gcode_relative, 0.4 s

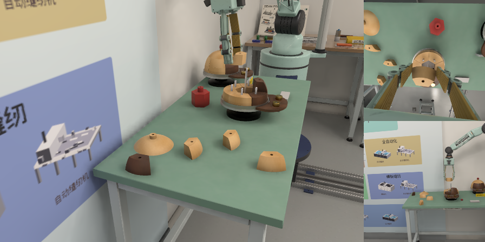R 768 -349 245, 8 14 -99, -92 40 -2, 81. Base. Camera 1923 -397 512, -90 -12 -43, -12 99 -2

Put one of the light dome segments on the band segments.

G91 G1 X-48.4 Y0.2 Z-47.4 A1.9 B-0.3 C-19.5 S71.5
